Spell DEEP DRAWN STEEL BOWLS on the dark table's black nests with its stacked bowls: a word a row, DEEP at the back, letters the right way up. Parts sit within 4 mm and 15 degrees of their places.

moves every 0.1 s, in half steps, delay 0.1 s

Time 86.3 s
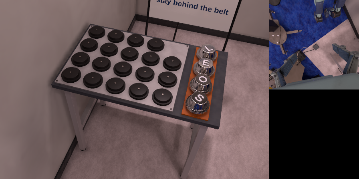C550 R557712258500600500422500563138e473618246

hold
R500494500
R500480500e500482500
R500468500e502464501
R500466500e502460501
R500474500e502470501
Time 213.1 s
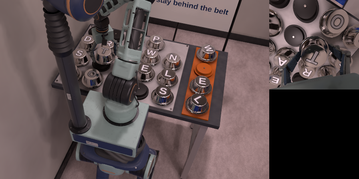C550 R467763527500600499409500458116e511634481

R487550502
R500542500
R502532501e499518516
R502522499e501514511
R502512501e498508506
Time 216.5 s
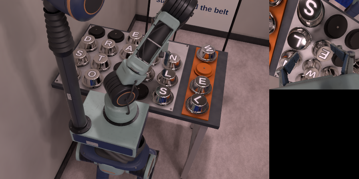C550 R544759504499600500409500458126e546626441

R625500460
R624500462
R624500462e544528457
R622500462
R615500464
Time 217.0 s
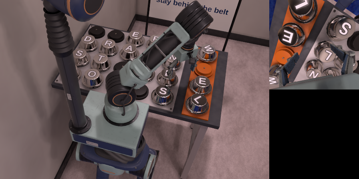C550 R577759493500600500410500457126e557633429

R601500470
R571500480
R544500486
R521500494
hold
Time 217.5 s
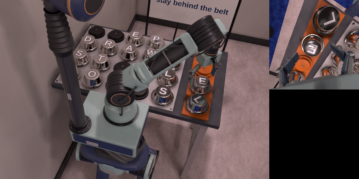C550 R598759487500600500410500457126e563637425

R500500500500500500500
hold
hold
R499540502
R499574502
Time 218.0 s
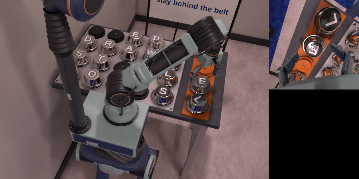C550 R598762487500600500410500457126e564639426

R499574502e529540515
R500546500
R500524500
hold
R500502500
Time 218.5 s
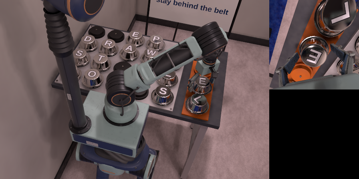C550 R598774487500600500410500457126e568645429

hold
hold
hold
R500500500500500500482
hold
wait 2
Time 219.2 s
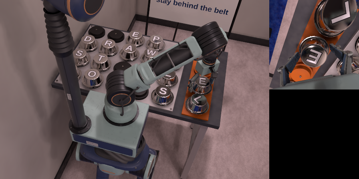C550 R598774487500600500410500457116e568645429

hold
hold
R500494500
R500482500
R500462500
R500442500
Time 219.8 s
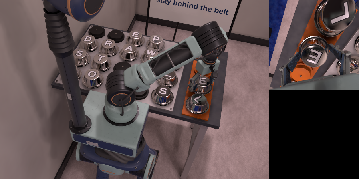C550 R598771487500600500410500457115e567643428

R500436500
R500444500
R500464500
hold
R500498500
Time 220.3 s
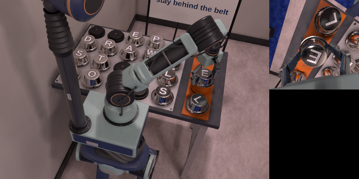C550 R598758487500600500410500457115e562637425

hold
hold
R486500504
R468500509
R440500519e482482511
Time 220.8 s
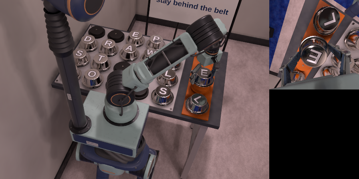C550 R595758488500600500410500457115e561636426

R414498528500502500500e473476519
R394498533e464470529
R380500537500502500500e460470536
R376500538499502502500e461472540
R376500538499504502500e460476542
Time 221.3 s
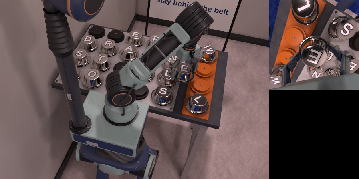C550 R566758497501600500409501459115e551628434

R376500538e459482544
R376500538501502502500e459486546
R376500538501502502500e458488548
R378500538499502502500e460492550
R376500538499502502500e459498552
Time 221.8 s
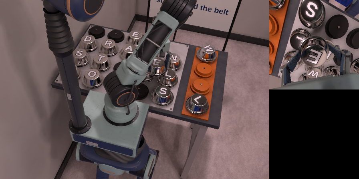C550 R533758507501600500408500461115e539624448

R373500539e458500554
R375500540502502501500e456504556
R380502539502504501500e458508556
R396522531
R422542522499502502500
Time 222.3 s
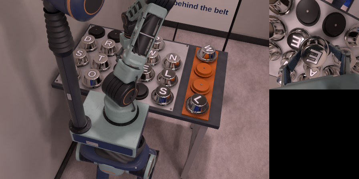C550 R500760517501600500407501464115e527626464

R461550513
R486550504
R500542500
R502532501
R502520501
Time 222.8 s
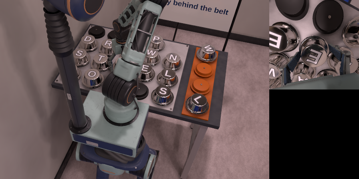C550 R495772518500600499407500464115e525633474

R500512500
hold
R500502500
hold
hold
R500500500
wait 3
R500500500500500500510
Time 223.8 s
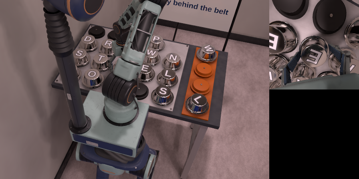C550 R495774518500600499407500464115e525633475

hold
hold
hold
R500496500
R500488500
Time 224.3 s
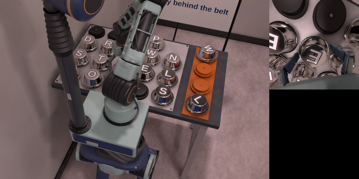C550 R495773518500600499407500464126e525633475

R500476500
R501458498500502500500
R513446491500506500500
R545446470500510500500
R576458450500514500500
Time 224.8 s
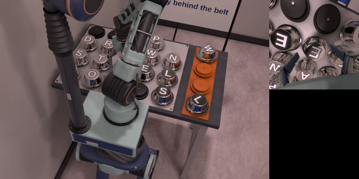C550 R499762516500600500405500468126e525626465

R599476436500516500500
R607492430499516502500e533478426
R612498427498516501500e534484429
R610500427498514499500e526488435
R607500428499516498500e521490437
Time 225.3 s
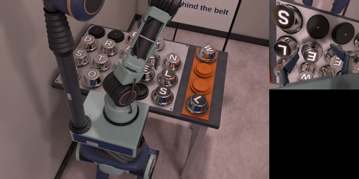C550 R528759497499600500402499482126e533619444

R607500428499516498500
R612500427498516499500
R609500429500516500500
R609500429499516498500
R610500427499516498500
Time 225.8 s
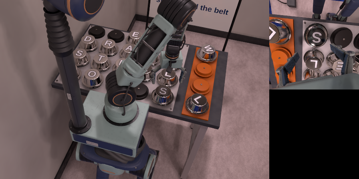C550 R557759478499600501400499497126e539619428

R609500429498516499500
R607500430498516499500e530516450
R601500435499514498500e528518454
R583500446499512498500
R558500461499508498500
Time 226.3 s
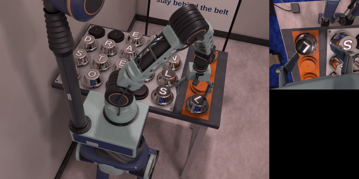C550 R584759460499600500401499511126e547623415

R534500479499506498500
R513498491
hold
R500500500
hold
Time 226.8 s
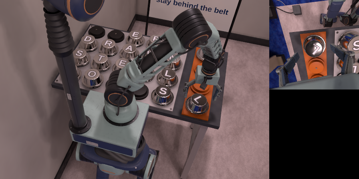C550 R589759457500600500401500513126e548624414

hold
hold
R500540500
R501576498
R500572500
R500544500
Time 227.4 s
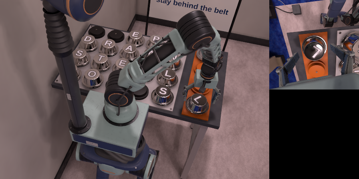C550 R589769457500600500401500513126e555630417

R498520499
R500508500
hold
hold
R500500500
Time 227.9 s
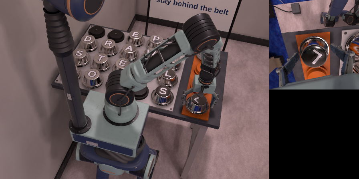C550 R589774457500600500401500513126e557631419

hold
R500500500500500500482
hold
hold
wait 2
R500488500
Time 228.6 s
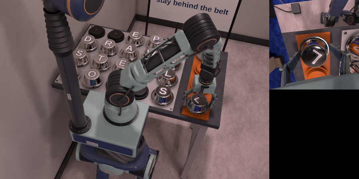C550 R589774457500600500401500513116e557631419

R500474500
R500452500
R500438500e464472473
R500440500e466474475
R501454498
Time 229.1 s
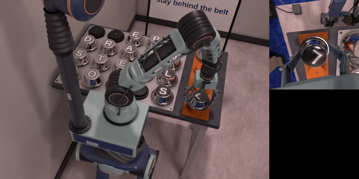C550 R589763457501600500401501513115e549625414

R500476500
R500492500
hold
hold
R486500504502496501500
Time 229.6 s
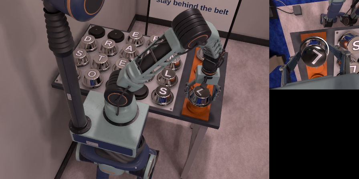C550 R589758457500600500401500513115e547624414

R470500510502492501500
R444500519500484500500
R420500528500476500500
R398500534500472500500
R384500538500468500500
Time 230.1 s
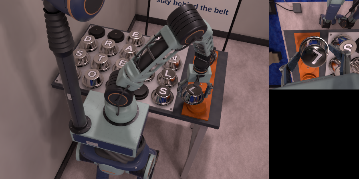C550 R575758461501600500400501499115e540619418

R380500539499466502500e462478528
R382500537499466502500e467484526
R380500537499466502500
R380500537499466502500
R378500536498466506500
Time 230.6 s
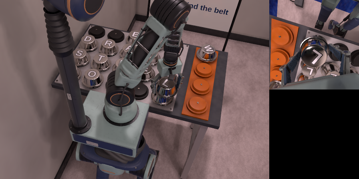C550 R542758471501600500405501468115e528613427

R381504535496466505500
R401522531496470505500
R427540522496474505500
R461550513
R488550507499496502500
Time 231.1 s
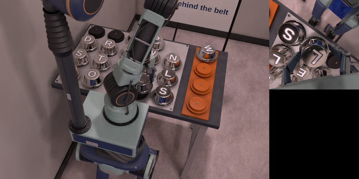C550 R517764479499600496418497443115e529617443

R498542501
R500532500
R501520498e504512522
R500512500e505508512
hold
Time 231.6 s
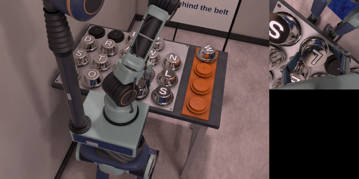C550 R516773479498600496418496443116e532622452

hold
R500502500500500500510
hold
hold
hold
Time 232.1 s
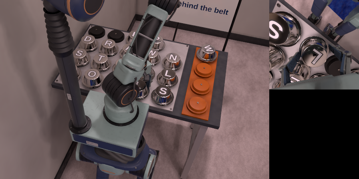C550 R516773479499600496418497443125e531622452

R500498500
R500490500
R500478500
R500462500500504500500
R505450504500508500500
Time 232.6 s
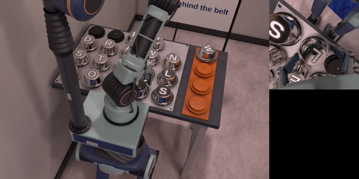C550 R516770479499600496418497443126e531619447

R533446521502516499500
R564454542507522498500
R589472558506526500500
R603486569502528501500
R608496572500530500500e566536518
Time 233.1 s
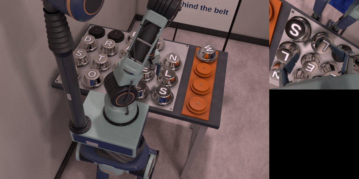C550 R531759489500600500409500459126e535618438

R604500571501530498500e560540522
R608500572501530498500
R608500572501530498500
R608500572501528498500
R606500572501528496500
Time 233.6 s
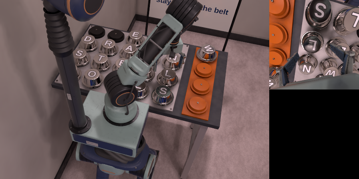C550 R559758508499600500401499486126e550631446

R608500572501530496500
R606500572501530498500
R606500572501530498500e537568545
R605500574501528496500e534576548
R605500574503528497500e525582556
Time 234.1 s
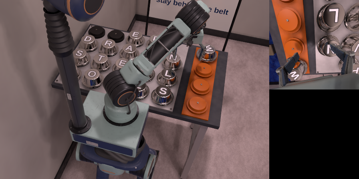C550 R588758527499600499401499513126e560649458

R600500570503528497500e517588562
R585500559501524496500
R568500550501518496500
R558500543501516496500
R546502533503512497500
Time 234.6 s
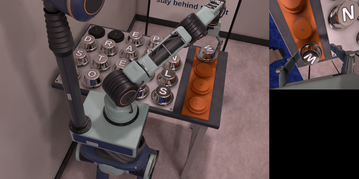C550 R611758543499600500406499535126e562674474

R530502524504508495500
R515500511
R506500506
R503500503
hold
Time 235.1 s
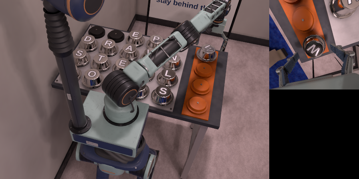C550 R617758547501600501408501540126e560682479

hold
hold
R501534498
R499566498499500502500
R498568499
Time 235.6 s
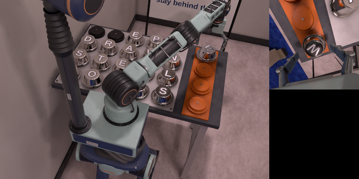C550 R617763547501600501408501540126e561685479

R499544502
R498522499
R500510500
hold
hold
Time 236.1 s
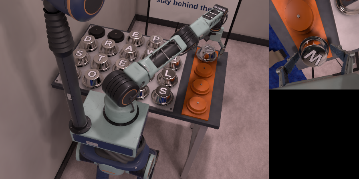C550 R617772547501600501408500540126e561688479

hold
R500500500500500500482
hold
hold
hold
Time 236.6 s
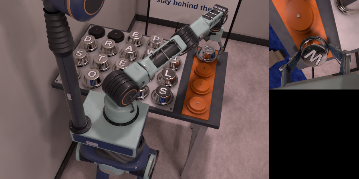C550 R617772547501600501408500540116e561688479

hold
hold
R500494500
R500484500
R500468500
R500450500
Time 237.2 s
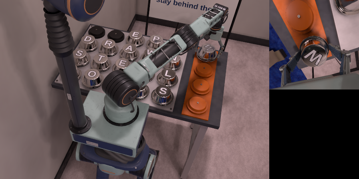C550 R617769547501600501408500539115e561686479

R501444498
R498452499
R498470499
R500486500
hold
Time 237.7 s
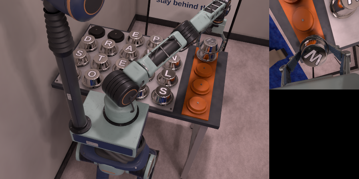C550 R617758547501600501408500539115e560682479

hold
hold
R485500493500498500500
R469500486498494501500
R449496476498488501500
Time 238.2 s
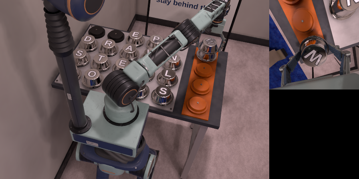C550 R613758546501600500407500538115e561675476

R433498471499486502500e504410447
R419498463502482501500e501408442
R397500452499478502500
R378500446499474502500
R373500443498472501500
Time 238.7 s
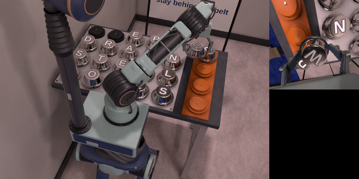C550 R589758535501600501402501520115e558649461

R374500441497472503500
R373502443497472503500e467440465
R373502443497472503500
R375502443497472503500
R374500445499472504500
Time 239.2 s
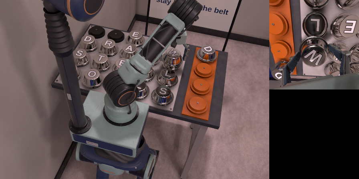C550 R556758519501600501400501494115e547632452

R373500445499472502500
R377500444498472501500
R376502446498472501500
R376502446498472501500e454472492
R376500446499474502500
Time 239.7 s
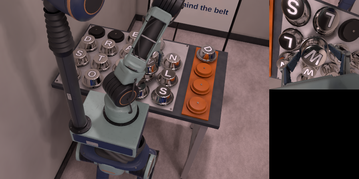C550 R522758504501600501405501468115e532621449

R374500445499474504500
R374500445498472501500
R383508450498472501500
R402526458499476502500
R430540470499482504500
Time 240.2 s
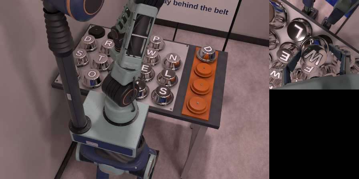C550 R491761490501600501416502446115e516616452

R462550487499490504500
R489550497
R498540499
R500528500
R500518500
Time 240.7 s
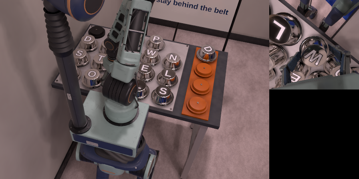C550 R486772488500600500418500442115e513622465

R501510502
hold
hold
R500500500
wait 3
R500500500500500500510
